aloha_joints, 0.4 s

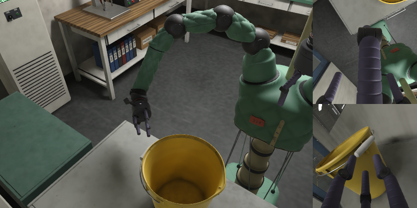R joints 47 41 29 70 80 82 28, 581 -370 236, 69 73 3, 73 -69 -4, 35. L joints -27 24 -8 84 -18 89 28, 490 73 572, 0 0 -100, 0 -100 0, 102. Torso joints 480. Camera 1070 87 997, -57 -46 -68, -61 79 -3
[-0.466, 0.411, -0.131, 1.468, -0.312, 1.557, 0.496, 1.00, 0.827, 0.715, 0.511, 1.221, 1.395, 1.434, 0.492, 0.35, 0.480]

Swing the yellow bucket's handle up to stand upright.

[-0.466, 0.411, -0.131, 1.467, -0.312, 1.557, 0.495, 1.00, 0.791, 0.717, 0.519, 1.225, 1.423, 1.409, 0.483, 0.35, 0.480]
